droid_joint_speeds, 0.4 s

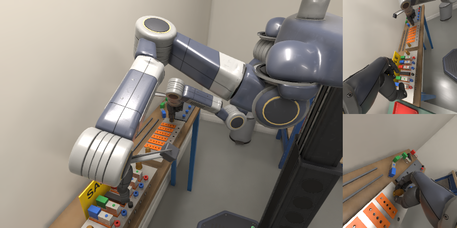R joints -32 24 4 91 -43 -115 81, 453 -134 39, 0 0 -100, 31 -95 0, 15, tips 14 31 125, 24 61 126, 6 61 126, -10 42 56, -22 42 51. L joints 5 107 105 96 -89 -107 -152, 369 397 177, 0 0 -100, -58 82 0, 18, tips 17 -23 106, 17 -70 107, 6 -44 74, -10 -40 66, -21 -39 60. Torso joints 673. Base. Camera 156 661 581, 30 -80 -52, -93 -36 2

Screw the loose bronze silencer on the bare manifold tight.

[0.19, -0.41, -0.11, 0.56, 0.36, 0.63, -1.08, 0.69, 0.000, -0.017, 0.001, 0.000, 0.022, 0.001, 0.000, 0.020, 0.000, 0.000, -0.005, 0.007, 0.000, -0.003, 0.003, 0.00, 0.00, 0.00, 0.00, 0.00, 0.00, 0.00, 0.81, 0.000, 0.000, 0.000, 0.000, 0.000, 0.000, 0.000, 0.000, 0.000, 0.000, 0.000, 0.000, 0.000, 0.000, 0.000, 0.000, 0.000, 0.000, 0.000]
